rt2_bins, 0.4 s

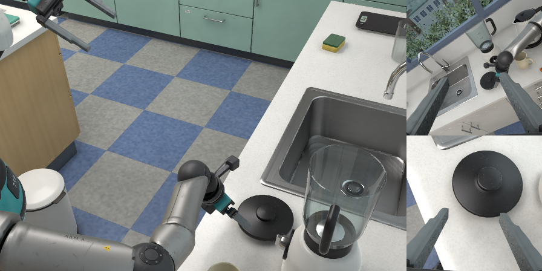R 546 -48 66, 50 12 -86, 24 -97 0, 80. L 311 156 512, 67 -60 -44, -74 -51 -44, 80. Camera 230 -711 942, 25 72 -65, 94 -34 -1

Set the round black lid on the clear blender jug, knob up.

0 151 126 128 128 128 128 13 128 128 128 128 128 128 0
